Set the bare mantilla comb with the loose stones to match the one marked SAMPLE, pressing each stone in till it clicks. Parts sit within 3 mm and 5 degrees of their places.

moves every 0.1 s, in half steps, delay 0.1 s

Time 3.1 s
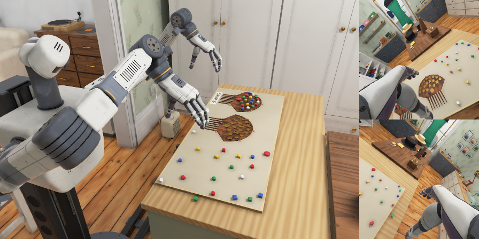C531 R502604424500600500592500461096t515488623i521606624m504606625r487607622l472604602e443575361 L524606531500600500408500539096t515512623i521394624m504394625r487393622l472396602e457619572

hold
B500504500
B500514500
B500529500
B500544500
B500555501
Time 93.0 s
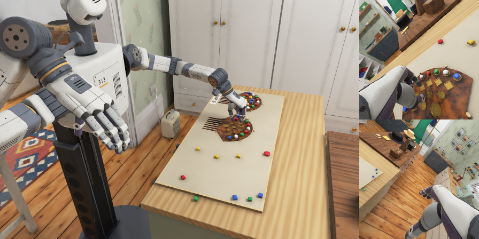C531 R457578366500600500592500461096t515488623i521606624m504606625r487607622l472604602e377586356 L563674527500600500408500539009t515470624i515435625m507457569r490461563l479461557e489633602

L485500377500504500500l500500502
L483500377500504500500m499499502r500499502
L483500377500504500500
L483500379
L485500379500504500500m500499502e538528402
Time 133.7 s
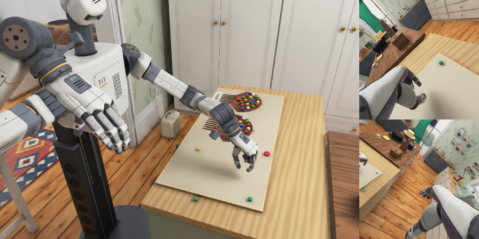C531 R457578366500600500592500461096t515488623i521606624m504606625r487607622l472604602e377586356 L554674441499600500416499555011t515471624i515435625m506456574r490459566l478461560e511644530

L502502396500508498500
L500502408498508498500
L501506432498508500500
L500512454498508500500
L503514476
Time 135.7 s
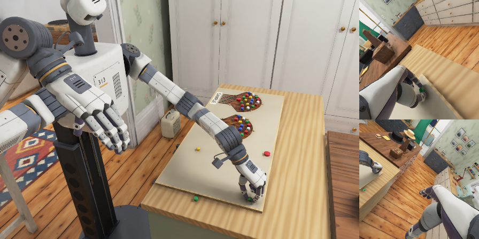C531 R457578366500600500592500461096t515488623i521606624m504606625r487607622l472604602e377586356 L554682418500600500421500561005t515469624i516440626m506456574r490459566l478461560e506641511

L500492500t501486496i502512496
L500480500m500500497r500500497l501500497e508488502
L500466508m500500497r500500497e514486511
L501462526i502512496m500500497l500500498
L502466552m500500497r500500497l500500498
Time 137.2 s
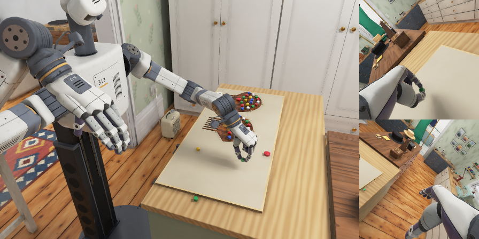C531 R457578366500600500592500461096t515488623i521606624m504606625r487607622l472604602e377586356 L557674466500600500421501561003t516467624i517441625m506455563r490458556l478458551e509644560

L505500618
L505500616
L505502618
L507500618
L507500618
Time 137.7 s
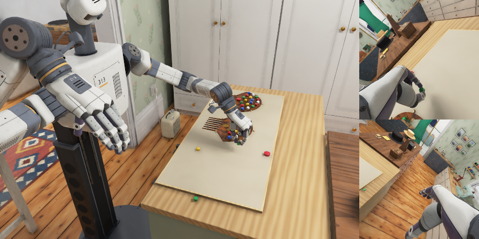C531 R457578366500600500592500461096t515488623i521606624m504606625r487607622l472604602e377586356 L558674493500600500421500561003t516467624i517441625m506455563r490458556l478458551e501639584

L505500616
L505500618
L505500616
L507500616
L507502612
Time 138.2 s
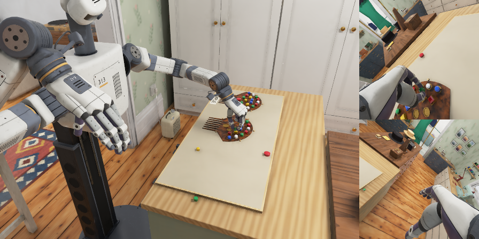C531 R457578366500600500592500461096t515488623i521606624m504606625r487607622l472604602e377586356 L559674521500600500421500561003t516467624i517441625m506455563r490458556l478458551e490626605

L506506602
L503512582
L502520560
L501524536
L501524516
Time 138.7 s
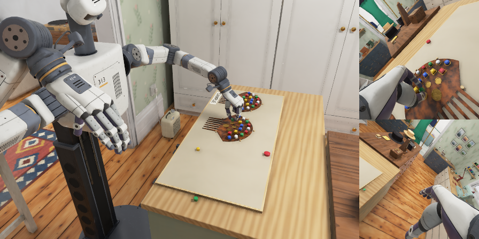C531 R457578366500600500592500461096t515488623i521606624m504606625r487607622l472604602e377586356 L560676541500600500421500561003t516467624i517441625m506455563r490458556l478458551e483615613

L500518506
hold
hold
hold
L500504498
L500508498
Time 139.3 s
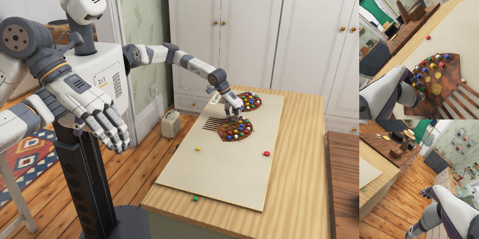C531 R457578366500600500592500461096t515488623i521606624m504606625r487607622l472604602e377586356 L560679542500600500421500561003t516467624i517441625m506455563r490458556l478458551e483615613

L500510500
L500510500
L500512500
L500512500
hold
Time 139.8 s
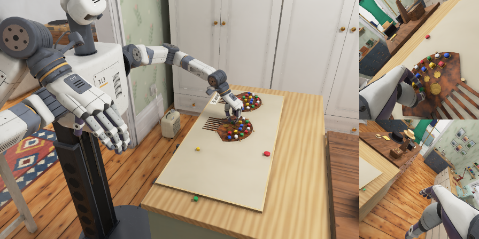C531 R457578366500600500592500461096t515488623i521606624m504606625r487607622l472604602e377586356 L560681542500600500421500561003t516467624i517441625m506455563r490458556l478458551e483616613

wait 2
L500504500t501494498i500506498
L500498500t500499500i500500501
L500484500t500502500i500498500
L498470498t500503500i500497500
L490464488500504500500t500503500
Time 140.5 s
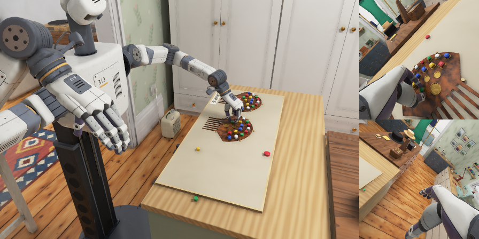C531 R457578366500600500592500461096t515488623i521606624m504606625r487607622l472604602e377586356 L560679542500600500421500561006t515469624i516439625m506455563r490458556l478458551e483615613

L475468473500508500500t500502500i500497500m500501503r500501502l500501502
L456476454500512500500i499497500r500501504l500501503
L443484436500512500500t500501500m500501507l501503504e504502498
L433492425500514500500m500500505r500501506l501501505e508514492
L427498417500514500500m500499504e511526486
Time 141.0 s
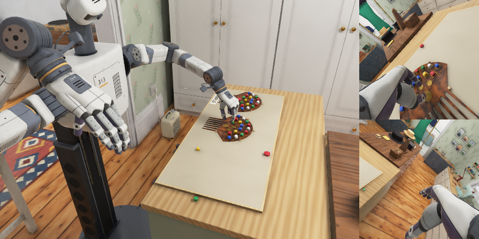C531 R457578366500600500592500461096t515488623i521606624m504606625r487607622l472604602e377586356 L550674531500600500426500567010t515471624i515435626m506456570r490459561l479461556e484615613

L422500413500514500500m500500502r500500504l500500503
L422500413500514500500m500500502r500500502
L422500415500514500500m500500502r500500502l500500502
L422500415500516500500m500500502
L422500413500516500500m500500502
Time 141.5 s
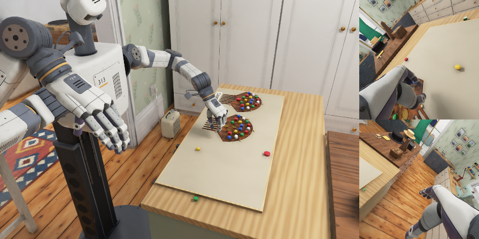C531 R457578366500600500592500461096t515488623i521606624m504606625r487607622l472604602e377586356 L530674509500600500436500577010t515471624i515435626m506456573r490460566l478461560e487626607

L424500415500514500500
L431502423500514502500m500500501
L437504431500514502500
L454508448500514500500
L469512465500512500500
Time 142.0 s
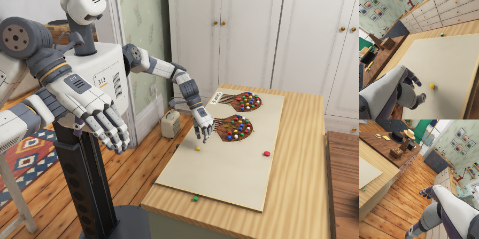C531 R457578366500600500592500461096t515488623i521606624m504606625r487607622l472604602e377586356 L516674493500600500444500583010t515471624i515435626m506456574r490460566l478461560e492639595

L485514483
L494516494
hold
hold
L500500500
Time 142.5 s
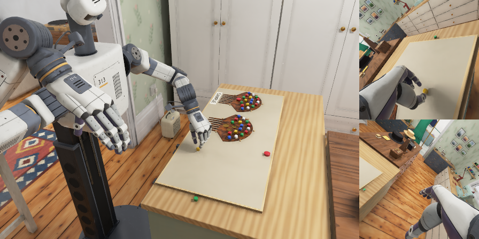C531 R457578366500600500592500461096t515488623i521606624m504606625r487607622l472604602e377586356 L514677491500600500446500584010t515471624i515435626m506456574r490460566l478461560e491642593

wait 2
L500512500
L502522500
L500528500
L500524500t500496501i500505500
L500516500
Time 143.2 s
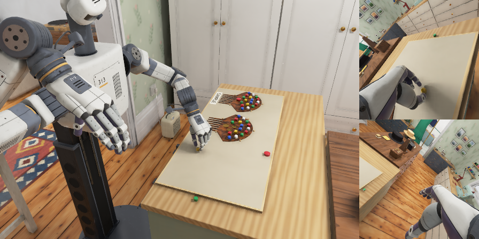C531 R457578366500600500592500461096t515488623i521606624m504606625r487607622l472604602e377586356 L514681491500600500446500584009t515471624i515436626m506456574r490460566l478461560e490643593

L500508500t500496500i501506500
Lt500494500i501506500
L500502500t500496499i501503499
Lt501491497i501508497m500500498r500500498l501500498
Lt501486495i502513495m500500497r500500497
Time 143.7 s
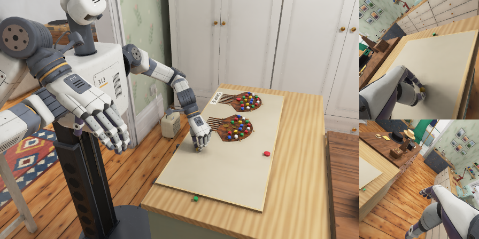C531 R457578366500600500592500461096t515488623i521606624m504606625r487607622l472604602e377586356 L515682491500600500446500584003t515467625i516440626m506456574r490460566l479461559e490643593

Lt501485495i502514495m500500497r500500497l501500497
L500494500i502515495m500500497r500500497
L500480500m500500497r500500497l500500498
L508468506m500500497r500500497l500500498
L521462517500504500500m500500497r500500497l500500498
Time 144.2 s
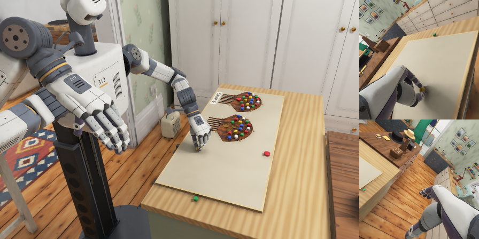C531 R457578366500600500592500461096t515488623i521606624m504606625r487607622l472604602e377586356 L515679491500600500446500584003t515466624i516441626m507456569r490460561l479461555e491642593

L540466536500506500500
L560472556500508500500m500500497r500499497l500499498
L577484569500508500500
L587492578500508500500m500500497l500499498
L591498582498508500500m500500497r499499499
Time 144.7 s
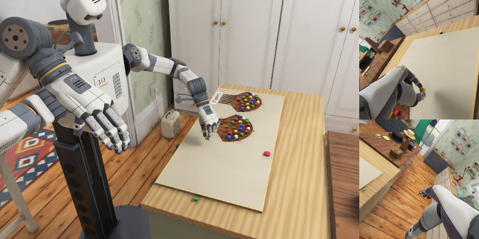C531 R457578366500600500592500461096t515488623i521606624m504606625r487607622l472604602e377586356 L529674504500600501452500587003t515466624i516441626m507456565r491459557l479459552e490629603

L596498584498508500500
L596500584500508500500m500499499r499499499l500499499
L594500584500508500500
L587502580500508500500
L579506573500508498500
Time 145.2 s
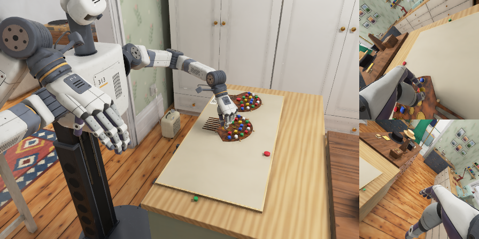C531 R457578366500600500592500461096t515488623i521606624m504606625r487607622l472604602e377586356 L552674525500600500458500591003t515466624i516441626m507455563r490458556l478458551e489621608

L564512557500508498500
L548520542502506500500
L529522525500506500500
L514522511
L502518504
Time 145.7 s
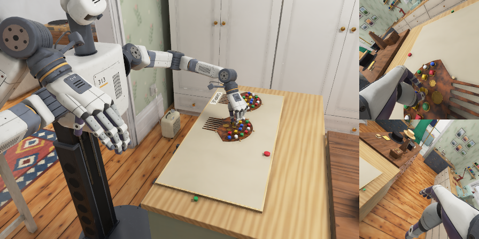C531 R457578366500600500592500461096t515488623i521606624m504606625r487607622l472604602e377586356 L561678533500600499462501593003t515466624i516441626m507455563r490458556l478458551e490623606

hold
hold
hold
L500504500
L500508500
L500512500
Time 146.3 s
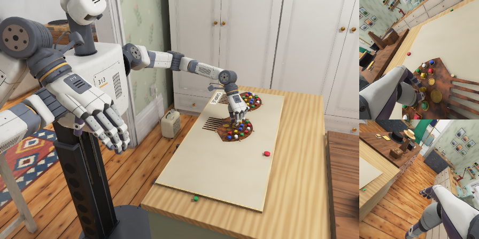C531 R457578366500600500592500461096t515488623i521606624m504606625r487607622l472604602e377586356 L561679533500600500462500593003t515466624i516441626m507455563r490458556l478458551e490624606

L500512500
L500512500
L500510500
L500508502
Lt502486496r500499499
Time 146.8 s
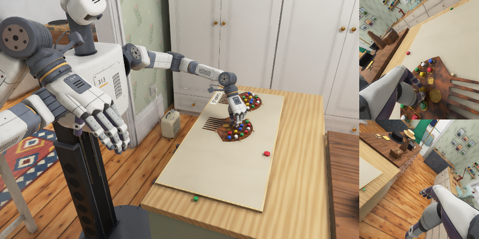C531 R457578366500600500592500462096t515488623i521606624m504606625r487607622l472604602e377586356 L561681533501600499462501593003t515466624i516441626m507455563r490458556l478458551e490625606

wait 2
L498504502t501493498i501507498
L498498502t499500500i500499500
L498484502t500502500i500498500
L500468500t500501500i500500499
L500452498t501502500i500499500
